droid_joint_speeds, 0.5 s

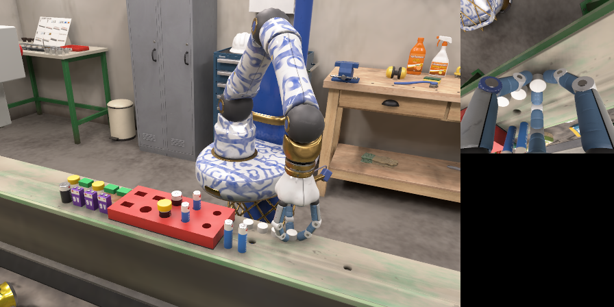R joints -59 35 -13 89 9 58 0, 385 390 15, -1 -1 -100, 72 69 -1, 20, tips 0 -16 146, 16 9 146, -17 10 146. Torso joints 496. Base. Camera 1004 664 492, -74 -54 -40, -59 80 2

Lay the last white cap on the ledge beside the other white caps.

[0.01, -0.07, -0.01, -0.04, -0.02, 0.11, 0.00, 0.76, 0.000, -0.017, 0.001, 0.013, 0.008, 0.000, -0.010, 0.005, 0.000, 0.000, 0.000, 0.000, 0.000]
